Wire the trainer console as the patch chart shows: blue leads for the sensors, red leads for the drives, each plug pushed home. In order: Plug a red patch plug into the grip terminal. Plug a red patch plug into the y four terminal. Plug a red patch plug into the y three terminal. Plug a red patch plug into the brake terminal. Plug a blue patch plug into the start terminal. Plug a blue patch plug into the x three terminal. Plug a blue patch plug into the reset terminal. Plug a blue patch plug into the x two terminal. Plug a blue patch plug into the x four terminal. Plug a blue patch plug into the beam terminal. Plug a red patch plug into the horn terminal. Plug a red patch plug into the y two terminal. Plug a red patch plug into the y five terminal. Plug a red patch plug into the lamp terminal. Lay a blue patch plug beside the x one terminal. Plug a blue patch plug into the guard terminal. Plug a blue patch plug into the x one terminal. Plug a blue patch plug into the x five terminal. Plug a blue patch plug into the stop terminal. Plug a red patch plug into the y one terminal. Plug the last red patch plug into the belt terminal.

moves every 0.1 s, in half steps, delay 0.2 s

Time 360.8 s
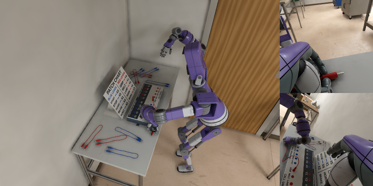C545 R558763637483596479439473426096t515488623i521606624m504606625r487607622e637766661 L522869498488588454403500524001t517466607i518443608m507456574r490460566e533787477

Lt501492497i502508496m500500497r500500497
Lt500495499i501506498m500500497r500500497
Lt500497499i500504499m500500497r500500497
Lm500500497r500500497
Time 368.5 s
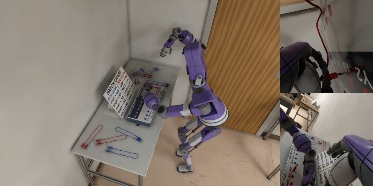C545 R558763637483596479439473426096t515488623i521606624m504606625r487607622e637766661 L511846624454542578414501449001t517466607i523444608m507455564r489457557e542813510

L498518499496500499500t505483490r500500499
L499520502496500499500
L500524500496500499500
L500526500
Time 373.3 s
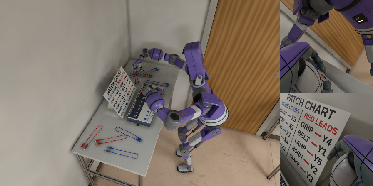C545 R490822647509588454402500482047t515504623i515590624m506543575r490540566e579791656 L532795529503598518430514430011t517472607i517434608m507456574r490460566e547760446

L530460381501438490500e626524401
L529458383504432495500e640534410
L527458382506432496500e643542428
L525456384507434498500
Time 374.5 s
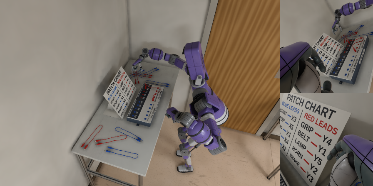C545 R490822647509588454402500482047t515504623i515590624m506543575r490540566e579791656 L548768457487596523547527416011t517472607i517434608m507456574r490460566e613779413

L508484463500492500500
L504492482498496499500
L502496494
hold
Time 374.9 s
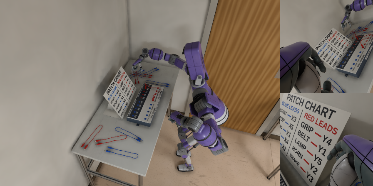C545 R490822647509588454402500482047t515504623i515590624m506543575r490540566e579791656 L551764447484596523555528421011t517472607i517434608m507456574r490460566e615780413

hold
hold
B498496500
B496489500
R501500503 B494480500
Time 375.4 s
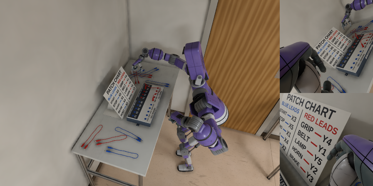C545 R490822647509588454402500482047t515504623i515590624m506543575r490540566e579791656 L551763447485596522555527421011t517472607i517434608m507456574r490460566e615780413

B493474500
B491469501
B490467501
B490467501
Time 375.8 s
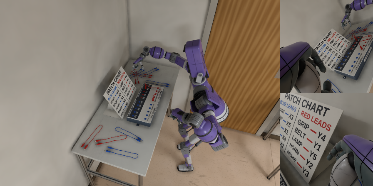C545 R493822655509588454402500482047t515504623i515590624m506543575r490540566e582791663 L554763455485596522555527421011t517472607i517434608m507456574r490460566e618780420

B491470500
B493475500
B495480500
B497488500
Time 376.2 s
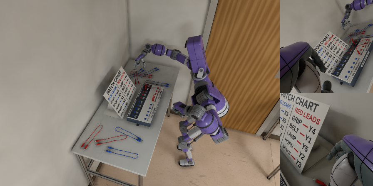C545 R497822668509588454402500482047t515504623i515590624m506543575r490540566e586791676 L559763468485596522555527421011t517472607i517434608m507456574r490460566e622780433

hold
hold
hold
hold
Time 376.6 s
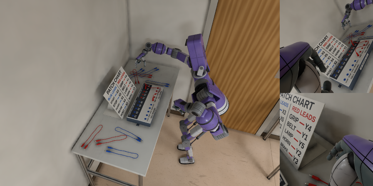C545 R498822672509588454402500482047t515504623i515590624m506543575r490540566e588791682 L560763473485596522555527421011t517472607i517434608m507456574r490460566e624780439

hold
hold
hold
hold
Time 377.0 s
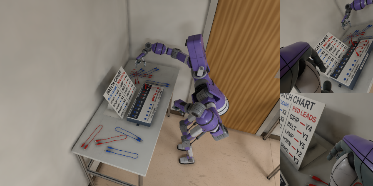C545 R498822672509588454402500482047t515504623i515590624m506543575r490540566e587791681 L560763472485596522555527421011t517472607i517434608m507456574r490460566e624780438

R501526498
R499556497
R499592496
R499610497
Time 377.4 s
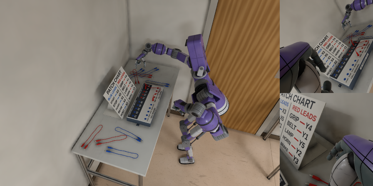C545 R498825671509588454402500482047t515504623i515590624m506543575r490540566e588791681 L560763472485596522555527421011t517472607i517434608m507456574r490460566e624780438

R500610500
R499590502
R499564502
R500540500
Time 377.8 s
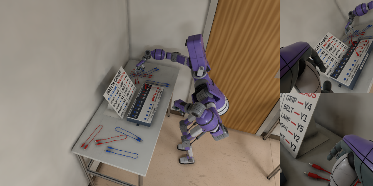C545 R498846671509588454402500482047t515504623i515590624m506543575r490540566e587799679 L560763472485596522555527421011t517472607i517434608m507456574r490460566e624780438

R501520498
hold
hold
hold
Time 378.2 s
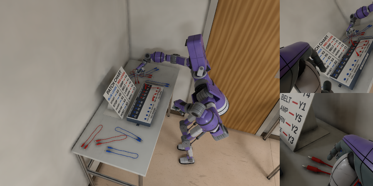C545 R498854671509588454402500482047t515504623i515590624m506543575r490540566e586803677 L560763472485596522555527421011t517472607i517434608m507456574r490460566e624780438

R503502486
R506506468
R508514456500498500500e522502510
R508522456
R506532468
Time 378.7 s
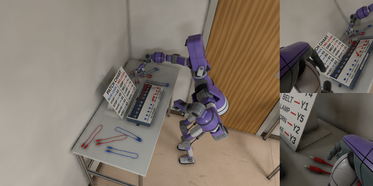C545 R499854668509588454402500482047t515504623i515590624m506543575r490540566e588804677 L560763472485596522555527421011t517472607i517434608m507456574r490460566e624780438

R504540482
R503540492
R501532498
R500520500
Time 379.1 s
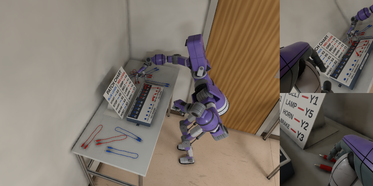C545 R500860661509588454402500481047t515504623i515590624m506543575r490540566e590806678 L560763472485596522555527421011t517472607i517434608m507456574r490460566e624780438

R497510501
R490504499
R480502495t498500500
R475502494
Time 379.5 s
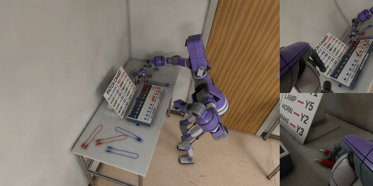C545 R500865661509588454402500481047t516504623i515590624m506543575r490540566e589808676 L560763472485596522555527421011t517472607i517434608m507456574r490460566e624780438

R474502495
R475502494t497501500
R476504496t499502499i500497496
Rt500506493i500491487
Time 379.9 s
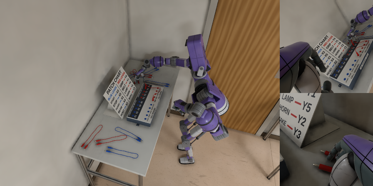C545 R496865660509588454402501481048t515503623i515589624m506543575r490540566e584809673 L560763472485596522555527421011t517472607i517434608m507456574r490460566e624780438

R496504499499500502500t500513484i501489484
R502506501t500511485i501490489
R504508501t501511490i501490496
R502512501t501510496i501490499
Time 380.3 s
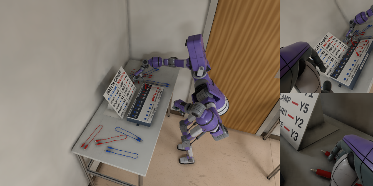C545 R493865660509588454402500481036t515510617i515579612m506543575r490540566e581809671 L560764472485596522555527421011t517472607i517434608m507456574r490460566e624780438

R500514500t502510499i501494500
R498512499t501508500i501495500
R500508500t500501499i501494498m500500498r500500498
R500504500t499494500i500498500m500500499r500500499
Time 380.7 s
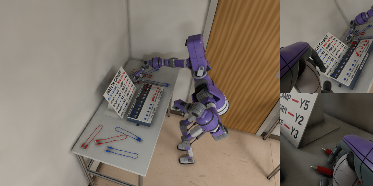C545 R493868660509588453402500481017t517524606i517568608m506543575r490540566e581810670 L560763472485596522555527421011t517472607i517434608m507456574r490460566e624780438

Rt500499500
Rt501503501i500501501m500500501r500500501
Rt501504500
Rt500502499i500497499
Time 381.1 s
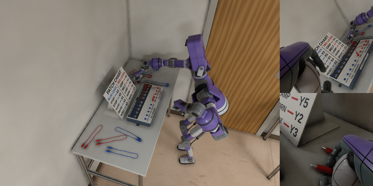C545 R493869660509588453402500481016t517523606i518565608m506543573r490540565e581810669 L560763472485596522555527421011t517472607i517434608m507456574r490460566e624780438

Rt500507497i501492497m500500498r500501498
R500502500t500504500i500497500m500501500r501500500
Rt500503501i500496501m500500501
Rt500501501i500497501r500500501
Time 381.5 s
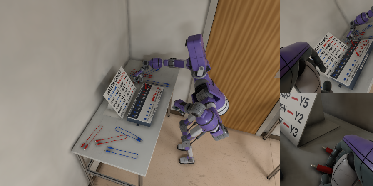C545 R493869660509588453402500481009t517529606i518562607m506543574r490540566e581810669 L560763472485596522555527421011t517472607i517434608m507456574r490460566e624780438

Rt500502500i500495500
Rt500503500i501495500
Rt500504500i501495500
Rt500501499i500498499
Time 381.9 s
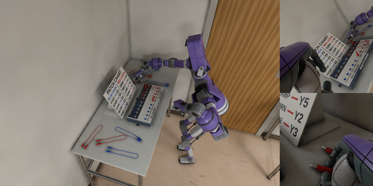C545 R493869660509588453402500481003t517532606i518558608m506543574r490540566e581811669 L560763472485596522555527421011t517472607i517434608m507456574r490460566e624780438

Rt501505497i501496497m500500498r500500498
Rt501508496i501493495m500500497r500500497
Rt501508496m500500497r500500497
Rt501508497i501492496m500500497r500500497
